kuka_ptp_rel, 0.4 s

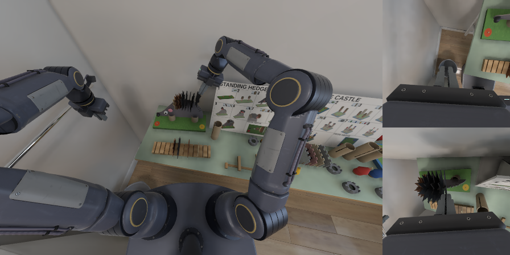R joints -16 40 0 62 1 76 20, 573 -52 255, 4 37 -93, -7 -93 -37, 2. L joints -1 4 -16 98 -25 63 -14, 415 400 240, 16 12 -98, -8 -99 -14, 7. Torso joints 479. Base. Head 0 54. Camera 45 1 682, 58 0 -82, 0 -100 0

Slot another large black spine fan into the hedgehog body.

R: PTP_REL {A1 0.02, A2 0.17, A3 0.01, A4 0.91, A5 0.00, A6 -1.08, A7 -0.03}
R: GRIP(0.2)
L: PTP_REL {A1 0.00, A2 0.05, A3 0.00, A4 -0.04, A5 0.01, A6 0.01, A7 -0.01}
L: GRIP(8.7)
